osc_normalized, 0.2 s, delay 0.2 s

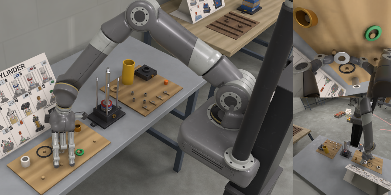R 600 305 7, 7 16 -98, -87 50 2, 43, tips 0 -35 158, 30 121 160, 0 32 160, -30 125 157. Base. Camera -253 967 1101, 44 -65 -62, -78 -62 10

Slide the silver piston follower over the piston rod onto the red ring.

[-0.001, 0.001, 0.006, 0.000, 0.000, 0.000, 0.51, 0.000, 0.001, -0.009, 0.000, -0.016, 0.015, 0.000, 0.000, 0.000, 0.000, -0.029, 0.018, 0.000, 0.000, 0.000]
